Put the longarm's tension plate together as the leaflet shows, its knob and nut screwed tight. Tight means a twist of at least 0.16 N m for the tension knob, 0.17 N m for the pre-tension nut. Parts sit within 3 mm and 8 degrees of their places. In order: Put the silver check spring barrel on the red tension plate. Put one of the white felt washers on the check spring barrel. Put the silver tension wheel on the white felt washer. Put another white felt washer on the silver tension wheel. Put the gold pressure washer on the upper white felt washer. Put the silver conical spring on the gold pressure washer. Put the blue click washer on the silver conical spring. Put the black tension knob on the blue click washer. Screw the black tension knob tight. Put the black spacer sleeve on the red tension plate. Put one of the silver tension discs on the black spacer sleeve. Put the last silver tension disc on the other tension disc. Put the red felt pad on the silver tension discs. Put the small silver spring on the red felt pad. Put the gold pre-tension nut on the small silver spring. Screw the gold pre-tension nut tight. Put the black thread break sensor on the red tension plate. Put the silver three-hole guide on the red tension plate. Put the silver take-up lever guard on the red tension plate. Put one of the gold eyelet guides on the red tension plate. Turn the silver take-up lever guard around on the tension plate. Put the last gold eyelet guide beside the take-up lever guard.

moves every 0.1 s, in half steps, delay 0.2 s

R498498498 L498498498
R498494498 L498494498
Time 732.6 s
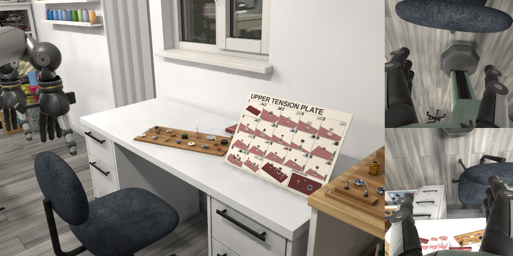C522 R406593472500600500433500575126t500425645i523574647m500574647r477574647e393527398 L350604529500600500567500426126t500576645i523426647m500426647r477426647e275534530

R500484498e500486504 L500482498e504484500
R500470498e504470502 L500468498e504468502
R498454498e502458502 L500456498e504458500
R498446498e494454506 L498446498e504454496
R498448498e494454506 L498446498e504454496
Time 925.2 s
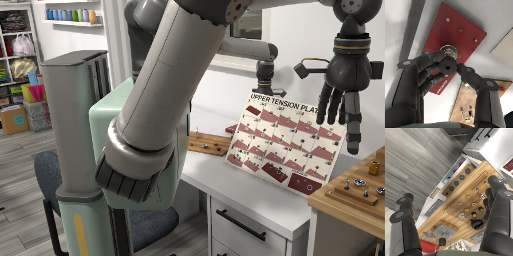C522 R570565408500600500512500599126t500425645i523574647m500574647r477574647e506499368 L576634623500600500456500410026t500521645i523484645m500477647r477485646e513543586

L498498498500536500500t500496499r500498500
L498498500500536498500
L496498500500536498500m500509498
L496498498500538500500
L498498498500538500500t500495498m500510497r500501500
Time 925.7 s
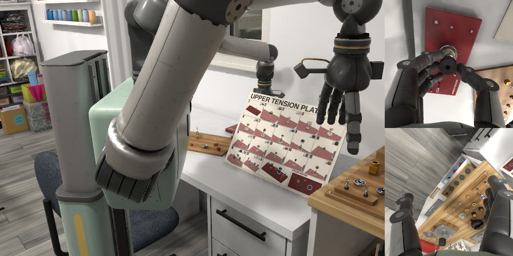C522 R570565408500600500512500599126t500425645i523574647m500574647r477574647e506499368 L576634623500600500429500430027t500521645i523483645m500477647r477484646e513541585

L498498498500534500500
L496498498500520500500
L496498498t500494498
hold
Li500501500m500511497
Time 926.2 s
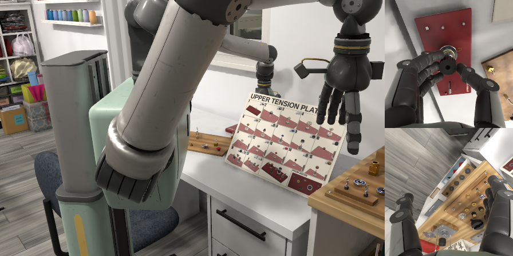C522 R570565408500600500512500599126t500425645i523574647m500574647r477574647e506499368 L576634623500600500411500455027t500521645i523483645m500477647r477484646e514539584

hold
L498498498500514500500
L498498498500542500500e510486490
L498496498500564500500m500509497e512480486
L498496498500572500500e512482486
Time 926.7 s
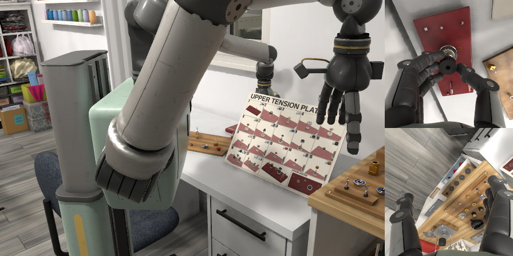C522 R570565408500600500512500599126t500425645i523574647m500574647r477574647e506499368 L576635624500600499407500462026t500521645i523484645m500477647r477484646e514539584

L498498498500574500500e512486486
L498498498500574500500m500511497e512486486
L498498498500574500500e512486486
L496498498500572500500e512486486
L496498496500572500500
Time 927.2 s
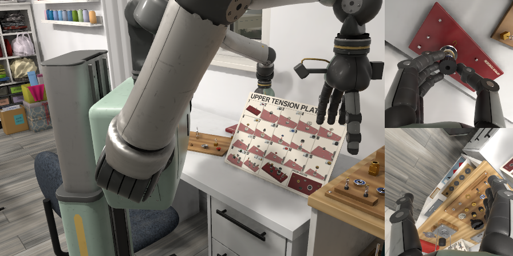C522 R570565408500600500512500599126t500425645i523574647m500574647r477574647e506499368 L576635624500600500404500528027t500521645i523484645m500477647r477485646e516534580

L496498496500574500500
L498498496500574500500
L498498496500572500500
L496498496500572500500
L496500496500572500500
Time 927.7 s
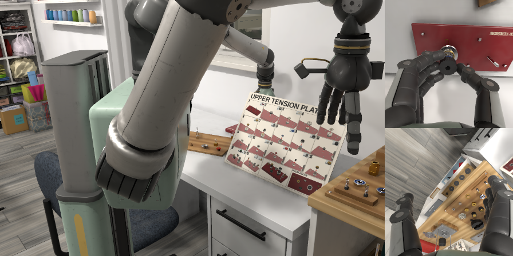C522 R570565408500600500512500599126t500425645i523574647m500574647r477574647e506499368 L577635624500600500444500583027t500521645i523484645m500477647r477485646e519530577

L496498498500560500500t500493498m500511497r500501500
L494498498500530500500
hold
hold
L496498498502538500500
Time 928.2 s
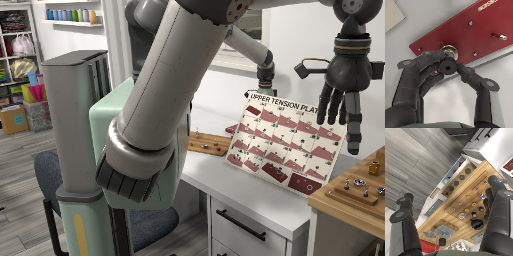C522 R570565408500600500512500599126t500425645i523574647m500574647r477574647e506499368 L577635624500600500488500599027t500521645i523484645m500477647r477485646e521528574

L496498496502578500500m500510498
L496498496500592500500
L496500498500592500500t500494498
L494500498500594500500i500499500r500499500e527496477
L494500498500594500500t500495499m500509498
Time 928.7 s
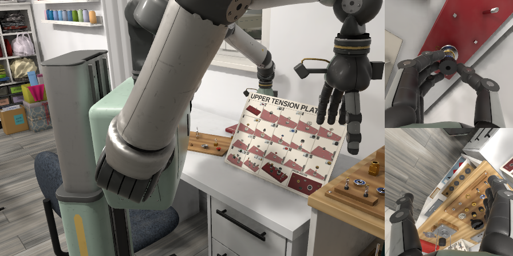C522 R570565408500600500512500599126t500425645i523574647m500574647r477574647e506499368 L577635623500600500541500591027t500521645i523484645m500477647r477485646e523526571

L494500498500592500500
L494500498502592500500t500494498m500510497
L494500500502594500500t500493498
L496500500500592500500
L496500500500592500500t500492498i500501500
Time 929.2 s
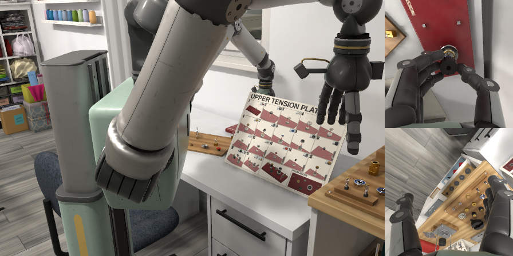C522 R570565408500600500512500599126t500425645i523574647m500574647r477574647e506499368 L577635623500600500596500527027t500522645i523483645m500478647r477485646e529525565

L496500500500592498500r500501500
L494500500500594498500
L496500500500594500500
L496500500500594500500
L496500500500592500500t500493498i500499500m500508498r500499500
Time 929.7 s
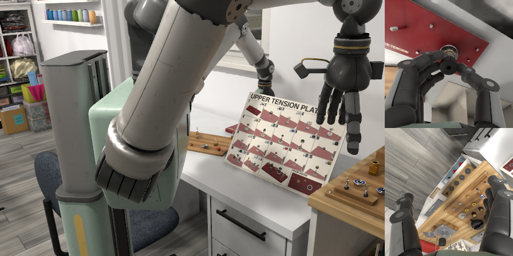C522 R570565408500600500512500599126t500425645i523574647m500574647r477574647e506499368 L576635623500600500583500444026t500522645i523484645m500478647r477485646e534526561

L496498500500594500500t500494498
L496498502500586500500
L498500500500554498500t500495499m500508498
Lt500494498
Lt500493498m500509497
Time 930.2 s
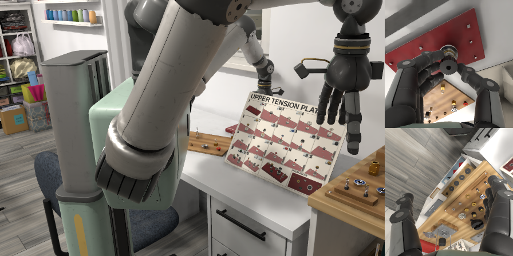C522 R570565408500600500512500599126t500425645i523574647m500574647r477574647e506499368 L576635623500600500516500401027t500522645i523483645m500478647r477484646e540530558

L498498500500500500500
Li500501500
Lt500494498m500507498
Lt500498500i500501500m500502500
Lt500501500i500499500m500499500
Li500498500r500499500
Lt500501500m500499500r500498500
Lt500501500i500498500m500499500r500498500
Lt500503500i500496500m500497500r500496500
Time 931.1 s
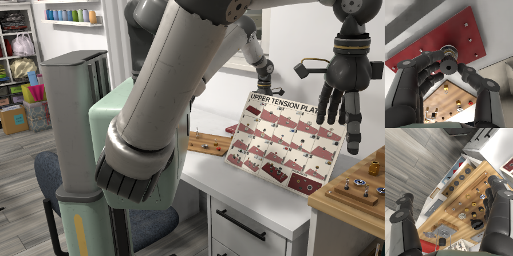C522 R570565408500600500512500599126t500425645i523574647m500574647r477574647e506499368 L576635623500600500512500401029t500524645i523483645m500477647r477484646e541530558

L498498498t500507500i500492501m500494500r500491501
Lt500508500i500490501m500493500r500489501
Lt500506500i500492501m500496500r500491501
hold
Lt500501499i500497500r500497500
L498498498500498500500
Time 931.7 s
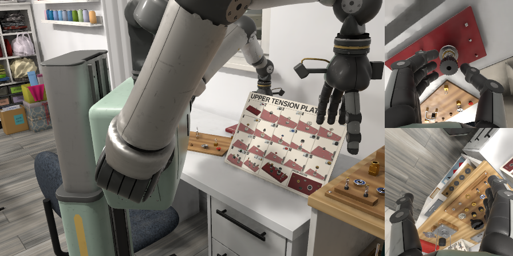C522 R570565408500600500512500599126t500425645i523574647m500574647r477574647e506499368 L576635623500600500512500401043t500531645i523473646m500470647r477473647e541530558

L498498498500486500500i500499500
L498496498500470500500
L500496498500452500500
L500496498500434500500
L498496498500416500500
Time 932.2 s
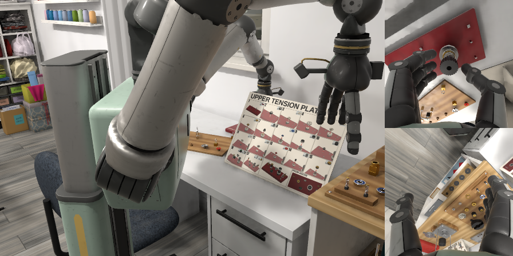C522 R570565408500600500512500599126t500425645i523574647m500574647r477574647e506499368 L576635623500600500523500403044t500532644i523470646m500470647r477470647e540529558

L500496498500402500500
L500496498502396500500
L498496498502396500500
L500496500500396500500
L500496500500396500500
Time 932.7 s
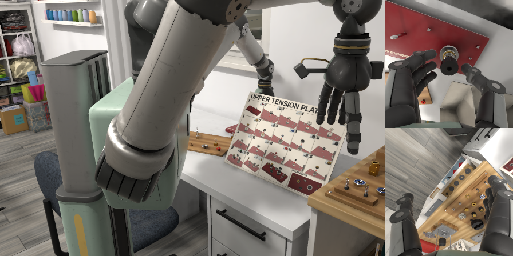C522 R570565408500600500512500599126t500425645i523574647m500574647r477574647e506499368 L576635623500600500586500449044t500532644i523470646m500470647r477470647e534526562

L498496500500396500500
L498496498500396500500
L498496498502396500500
L498496498502396502500
L498498498500396500500
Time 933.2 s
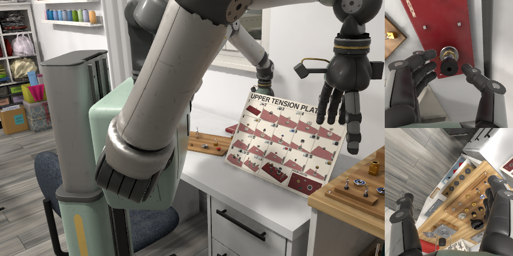C522 R570565408500600500512500599126t500425645i523574647m500574647r477574647e506499368 L576635623500600499590500544044t500532644i523470646m500470647r477470647e527525567

L498498500500396500500
L498498500500396500500
L498498498500396500500
L498498496500396500500
L496498498500396500500
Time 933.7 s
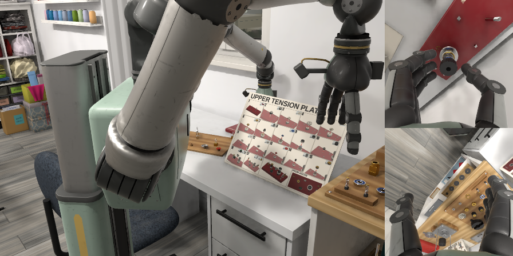C522 R570565408500600500512500599126t500425645i523574647m500574647r477574647e506499368 L576635623500600500513500599044t500532644i523470646m500470647r477470647e521527573

L496498498500396500500
L496498498500396500500e496520514
L498496498500396500500e498520514
L498496498500396500500
L498496498500396500500
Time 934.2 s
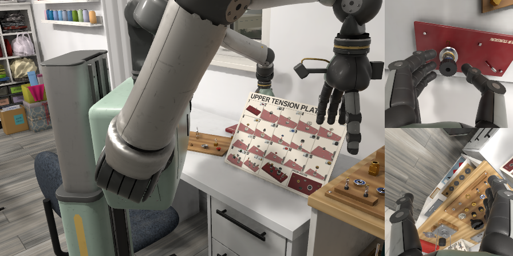C522 R570565408500600500512500599126t500425645i523574647m500574647r477574647e506499368 L576635623500600500424500565044t500532644i523470646m500470647r477470647e516532579

L498498498500398500500
L498498498500394500500
L498496498500396500500
L496496496500396500500
L496498496500398500500
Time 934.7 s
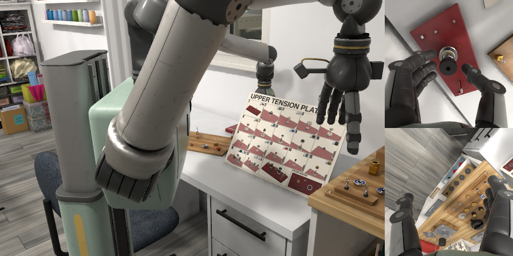C522 R570565408500600500512500599126t500425645i523574647m500574647r477574647e506499368 L576635623500600500404500473044t500532644i523470646m500470647r477470647e514539584

L498498498500408500500
L498498498500424500500
L498498498500444500500
L498498498500460500500
L498498498500480500500
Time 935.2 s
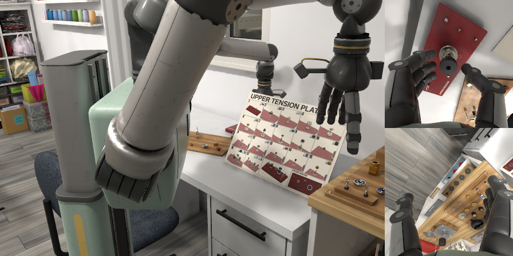C522 R570565408500600500512500599126t500425645i523574647m500574647r477574647e506499368 L576634623500600500460500409044t500532644i523470646m500470647r477470647e512545587

L498498498500494500500
L498496498
hold
Lt500499500i500501500m500503499r500502500
Lt500496500i500505500m500506499r500505500
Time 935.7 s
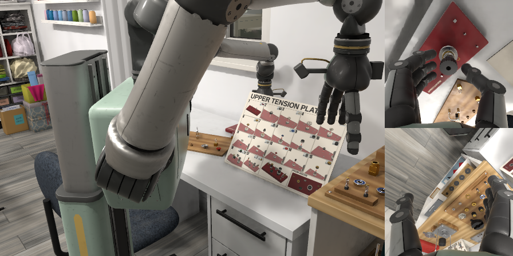C522 R570565408500600500512500599126t500425645i523574647m500574647r477574647e506499368 L576635623500600500477500403044t500532644i523470646m500470647r477470647e512547588

Lt500492500i500508500r500509500
Lt500490500i500506500m500505500r500505500
Lt500496500i500505500m500504500r500505500
Lt500496500i500504500m500504500r500504500
Lt500501500i500500501m500499500r500501500
Lt500496499i500501499m500502499r500501499
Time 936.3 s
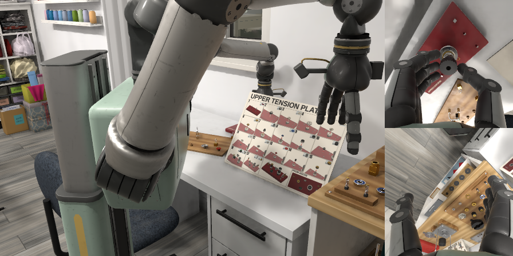C522 R570565408500600500512500599126t500425645i523574647m500574647r477574647e506499368 L576635623500600500477500403030t500524645i523478646m500476646r477477647e512546588

Lt500491498i500503499m500504499r500503499
Lt500488496i500505498m500507498r500505498
L498498498500502500500
L498498500500510500500t500489496i500504499m500508498r500504499
L498496500500522500500t500490497m500509498
L498496500500538500500
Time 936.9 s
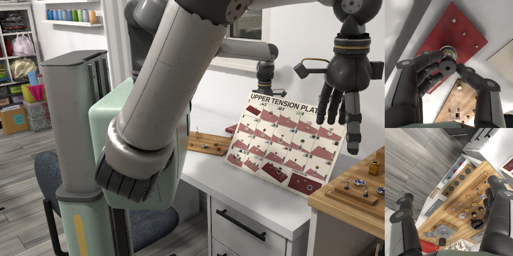C522 R570565408500600500512500599126t500425645i523574647m500574647r477574647e506499368 L576635623500600500476499403027t500521644i523483645m500477646r477484645e513546587

L498496500500552498500e504484492
L498496500500568498500t500489497r500501500
L498496500500582500500i500501500
L498496500500588500500m500510498
L500496500500590498500i500501500r500501500
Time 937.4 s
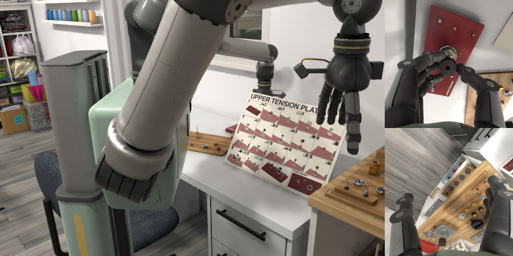C522 R570565408500600500512500599126t500425645i523574647m500574647r477574647e506499368 L576635623500600499435499424027t500521644i523485645m500477646r477486644e513543586

L500498498500590498500
L500498498500590500500t500490497
L500498498500590500500t500492498i500499501r500499501
L500498498500590500500m500509498
L498496498500590498500t500493498m500508499r500498501
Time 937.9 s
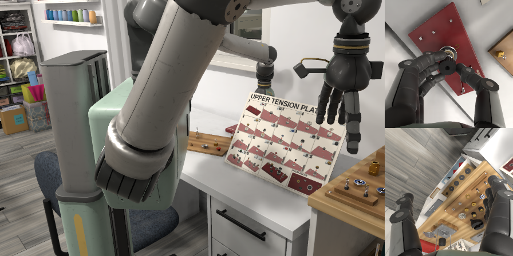C522 R570565408500600500512500599126t500425645i523574647m500574647r477574647e506499368 L576635623499600500400499498027t500520644i523486645m500476647r477487644e515538583

L498498496500588498500t500494498i500499500m500507498e513476482
L498498496500588500500t500495498i500498500m500506498r500498500e517478479
L498498496500590500500t500496499e517484481
L498498496500590500500t500496499m500506499
L498498496500588500500t500494498m500507498
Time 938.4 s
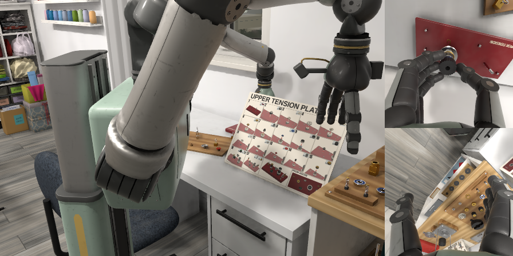C522 R570565408500600500512500599126t500425645i523574647m500574647r477574647e506499368 L576635624500600500432500573027t500521645i523484645m500476647r477484645e517532579

L498498496500588500500t500491497i500501500m500508498r500501500
L496498496500588500500
L496498496500588500500t500490497i500502500m500508498r500502500
L496498496500588500500t500491497
L496498496500590500500
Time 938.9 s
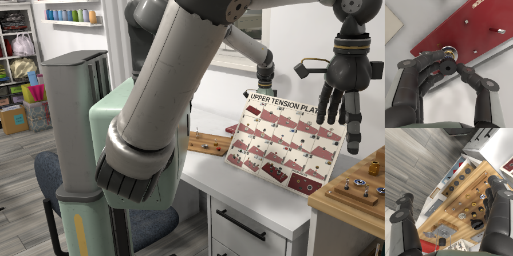C522 R570565408500600500512500599126t500425645i523574647m500574647r477574647e506499368 L577635624500600500508500600027t500522645i523484645m500477647r477485645e521528574

L496500496500590500500t500492497r500499500
L494500496500588500500t500493498i500499500m500507499
L494498496500588500500t500494498
L494500498500588500500
L494500498500588500500t500493498m500506498
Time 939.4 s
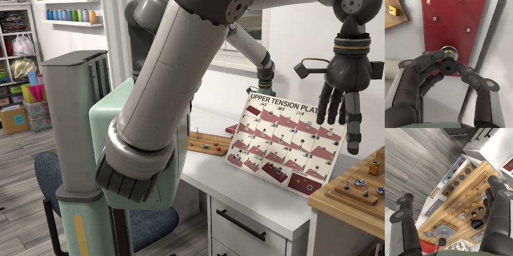C522 R570565408500600500512500599126t500425645i523574647m500574647r477574647e506499368 L577635623500600500580500560027t500522645i523485645m500477647r477485645e525525569

L494500498500588500500e527504481
L494500498500588500500
L494500498500588500500t500492497
L496498500500590500500t500491497m500507498
L496498500500588500500i500501500r500501500
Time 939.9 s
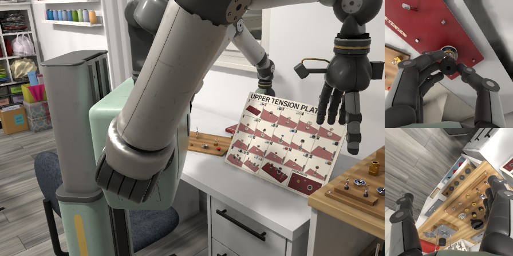C522 R570565408500600500512500599126t500425645i523574647m500574647r477574647e506499368 L577635623500600500598500482027t500522645i523484645m500478647r477484645e530525564

L494500500500588500500t500491497
L496498500500588500500t500490497m500508498
L496498500500588500500t500491497
L496498500500588500500
L496498500500584500500
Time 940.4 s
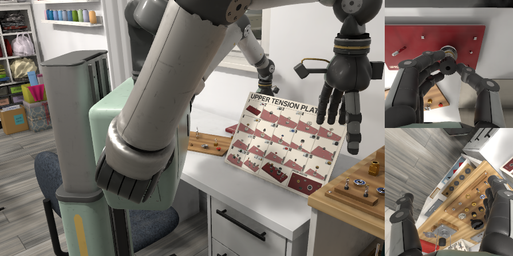C522 R570565408500600500512500599126t500425645i523574647m500574647r477574647e506499368 L577635623500600500552500415027t500521645i523485645m500477647r477485645e536527560

L496500500500572498500t500493498i500499500m500508498
L496500500500560498500r500499500e508508500
L496498500500544500500e502506502
L496498500500530500500e500504504
L496498500500516500500e498502504
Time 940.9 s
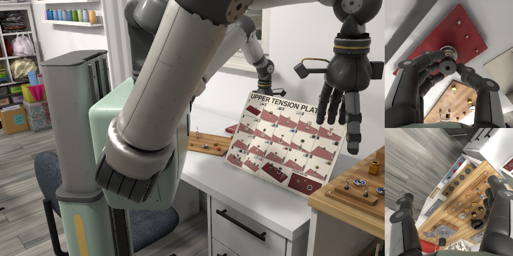C522 R570565408500600500512500599126t500425645i523574647m500574647r477574647e506499368 L576635623500600500487500401027t500521645i523484645m500477647r477485645e540530558

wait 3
Lt500496499m500504499
Lt500499500m500501500
Lt500501500i500499500m500499500r500499500
hold
Lt500501500i500498500m500499500r500498500
Lt500501500i500498500m500499500r500498500
Lt500505500i500494500m500495500r500494500
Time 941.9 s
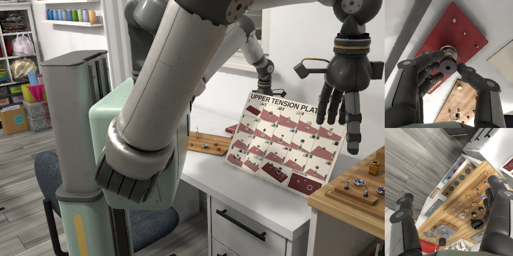C522 R570565408500600500512500599126t500425645i523574647m500574647r477574647e506499368 L576635623500600500477500403030t500523645i523483646m500476647r477484645e540530558

Lt500510500i500489501m500492500r500489501
Lt500508500i500490501m500494500r500489501
Lt500504500i500493501m500498500
Li500496500
Li500498500
L498498498500492500500r500499500
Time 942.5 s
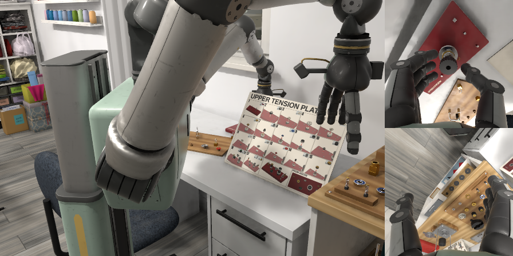C522 R570565408500600500512500599126t500425645i523574647m500574647r477574647e506499368 L576635623500600500477500403045t500531645i523472646m500469647r477472646e540530558

L498498498500480500500m500501499
L498496498500462500500
L500496498500442500500
L500498498500424500500
L500498498502408500500
